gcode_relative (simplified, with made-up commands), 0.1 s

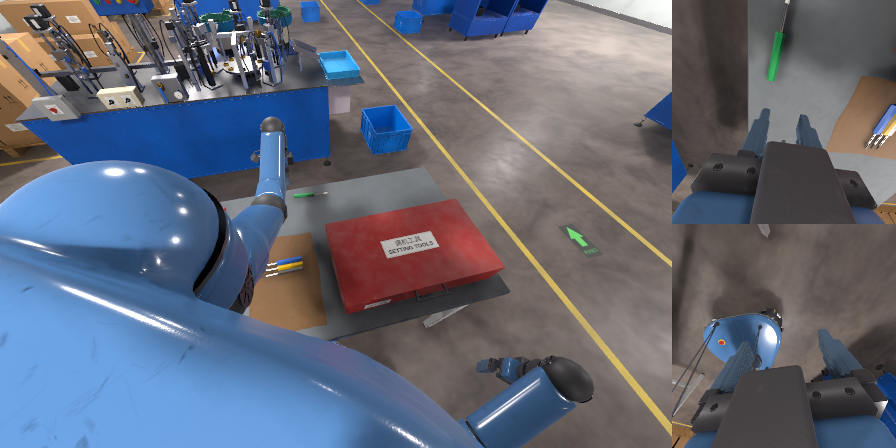R 343 -354 836, 0 0 -100, 0 -100 0, 94. L 562 578 958, -1 0 -100, -72 -69 1, 40. Base. Head 32 55. Camera 94 37 1610, 48 31 -82, 53 -85 0

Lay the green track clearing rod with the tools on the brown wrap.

T2 G91 G1 X0.2 Y-0.5 Z0.3
M100 (base) 4.1 -2.7 -1.6
